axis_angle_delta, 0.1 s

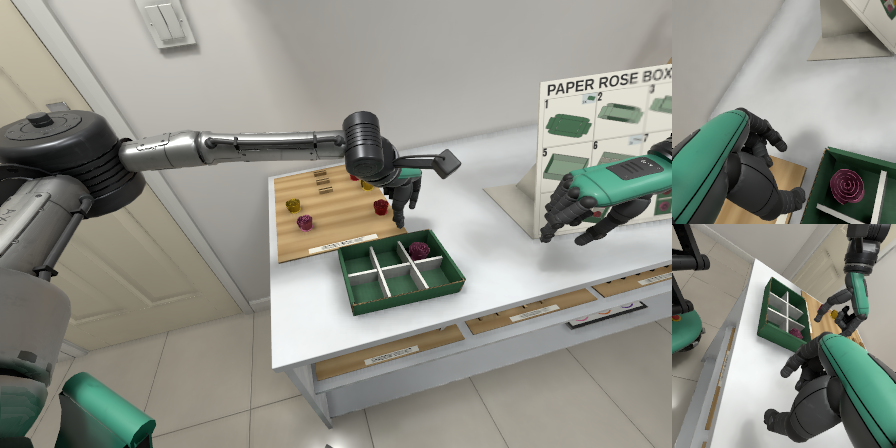R 573 -176 877, -5 13 -99, -31 94 14, 25, tips 14 19 125, 15 75 125, 7 43 74, -10 40 66, -22 40 59. L 584 76 862, 2 -10 -99, -98 19 -4, 29, tips 15 -16 124, 15 -78 126, 7 -43 74, -10 -41 65, -22 -39 59. Base. Head 23 29. Camera 194 36 1191, 65 34 -68, 38 -92 -10

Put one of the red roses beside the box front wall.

right position: 0.0 0.0 0.0; gripper: 2.5; thumb: 0.0 0.0 0.0; index: 0.0 0.0 0.0; middle: -0.1 0.0 0.0; ring: 0.0 0.0 0.0; little: 0.0 0.0 0.0
left position: 4.0 3.8 -0.3; rotation: -0.92 0.39 -0.09 5.7; gripper: 3.1; thumb: 0.0 0.2 0.0; index: 0.0 -0.1 0.0; middle: 0.0 0.0 0.0; ring: 0.0 0.0 0.0; little: 0.0 0.0 -0.1
base: 0.0 0.0 0.0
